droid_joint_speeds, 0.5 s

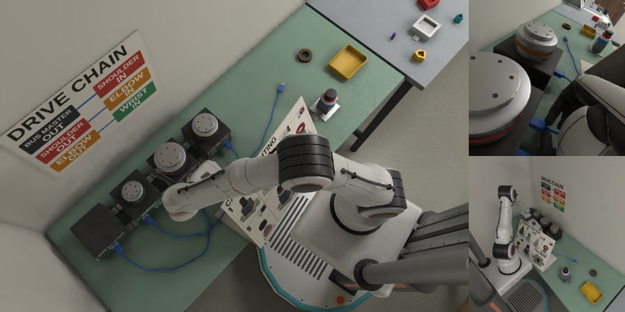R joints -36 36 107 -54 71 144, 536 186 28, 22 5 -97, -17 -98 -9, 1, tips 24 50 154, 25 84 157, 9 62 104, -14 58 90, -30 56 83. Torso joints 587. Base. Camera 232 398 1245, 20 -27 -94, -82 -57 -1

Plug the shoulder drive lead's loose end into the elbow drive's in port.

[-0.01, -0.18, 0.10, 0.01, 0.10, -0.06, 0.99, 0.000, 0.003, 0.000, 0.000, -0.002, 0.000, 0.000, -0.001, 0.004, 0.000, -0.002, 0.002, 0.000, 0.000, 0.000, 0.000, 0.000, 0.000, 0.000]
